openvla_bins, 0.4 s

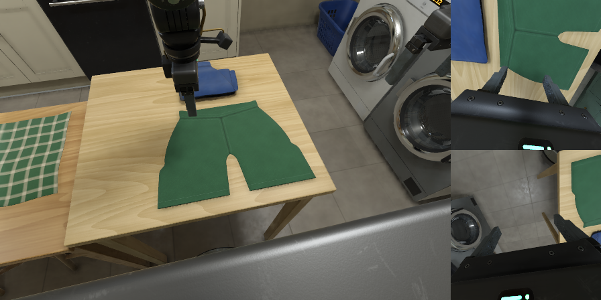R 402 -160 461, 0 53 85, -98 18 -11, 110. L -81 -124 538, 0 53 85, 10 84 -53, 74. Base. Head -12 58. Camera 531, 0 -53 -85

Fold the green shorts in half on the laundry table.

128 128 128 128 128 128 255 123 124 139 128 97 79 155 128 128 128 128 128
